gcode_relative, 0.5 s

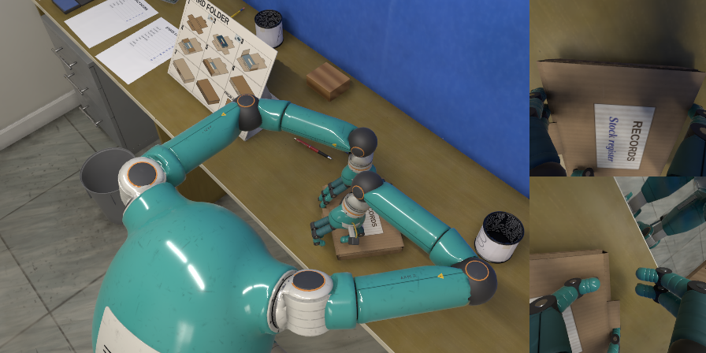R 348 -123 44, -23 22 -95, -69 65 32, 44, tips 0 -31 130, 12 30 131, -12 30 131. L 510 -93 20, -2 -1 -100, 71 -70 0, 126, tips 0 96 130, 12 -95 134, -12 -95 134. Base. Camera -272 -508 1302, 43 42 -80, 62 -78 -7

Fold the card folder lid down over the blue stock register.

T1 G91 G1 X-0.7 Y0.5 Z0.1 A0.0 B0.0 C0.0 S45.5
T2 G91 G1 X-0.1 Y0.5 Z-0.3
T2 M100 (thumb) 0.0 -4.8 3.4
T2 M100 (index) 0.0 4.2 2.9
T2 M100 (middle) 0.0 2.9 1.4
